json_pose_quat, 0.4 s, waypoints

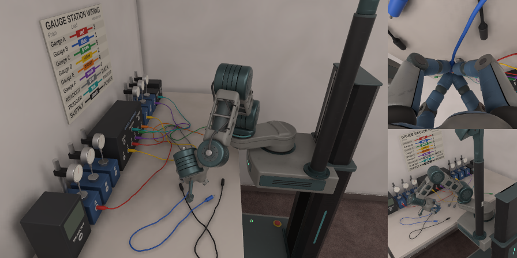R 378 206 930, 2 -72 -69, 72 -47 51, 8, tips 0 -17 154, 13 0 153, 0 10 152, -9 0 152. Base. Camera 287 956 1566, 11 -85 -52, -99 -13 0
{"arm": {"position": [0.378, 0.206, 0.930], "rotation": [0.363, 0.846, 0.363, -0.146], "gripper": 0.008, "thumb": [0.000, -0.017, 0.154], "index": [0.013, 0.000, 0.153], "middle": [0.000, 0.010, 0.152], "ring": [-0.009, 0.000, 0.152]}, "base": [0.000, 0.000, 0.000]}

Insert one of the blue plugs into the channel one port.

{"arm": {"position": [0.417, 0.166, 0.940], "rotation": [0.403, 0.699, 0.589, -0.033], "gripper": 0.000, "thumb": [0.000, -0.006, 0.149], "index": [-0.003, 0.000, 0.143], "middle": [0.000, -0.002, 0.144], "ring": [0.003, 0.000, 0.144]}}
